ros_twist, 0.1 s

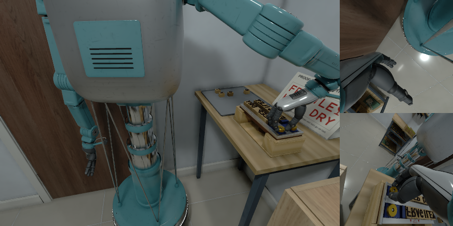R -134 -535 903, 0 0 -100, 10 100 0, 18, tips 15 31 124, 21 63 125, 4 64 125. L -74 279 542, -82 -3 -57, -54 -29 79, 96, tips 15 12 123, 21 -106 124, 4 -106 125. Base. Camera -648 -204 1268, 85 8 -52, 8 -100 -3

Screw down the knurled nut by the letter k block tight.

right_twist: {linear: {x: -0.001, y: 0.008, z: -0.001}, angular: {x: 0.00, y: 0.00, z: -0.90}}
right_gripper: {position: 0.003}
right_thumb: {thumb_x: 0.000, thumb_y: 0.000, thumb_z: 0.000}
right_index: {index_x: 0.000, index_y: 0.000, index_z: 0.000}
right_middle: {middle_x: 0.000, middle_y: 0.000, middle_z: 0.000}
left_twist: {linear: {x: 0.000, y: 0.000, z: 0.000}, angular: {x: 0.00, y: 0.00, z: 0.00}}
left_gripper: {position: 0.096}
left_thumb: {thumb_x: 0.000, thumb_y: 0.000, thumb_z: 0.000}
left_index: {index_x: 0.000, index_y: 0.000, index_z: 0.000}
left_middle: {middle_x: 0.000, middle_y: 0.000, middle_z: 0.000}
cmd_vel: {linear: {x: 0.000, y: 0.000}, angular: {z: 0.00}}
